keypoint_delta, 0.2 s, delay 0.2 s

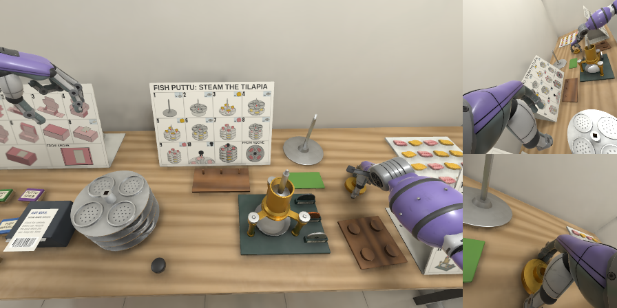R 433 606 402, 0 100 0, 50 0 87, 80, tips 15 -1 124, 23 94 125, 6 94 125, -10 40 66. L -356 257 350, 0 100 0, -77 0 -64, 52, tips 15 -13 125, 24 -80 125, 6 -80 125, -10 -40 66. Base. Head 0 48. Camera 621, 0 74 67, 100 0 0

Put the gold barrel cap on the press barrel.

R500499500504500506497500494t500505500i500495500m500495500r500501499 L500500500504500503497500497t500500500i500501500m500500500r500500500 B500500500 E500500
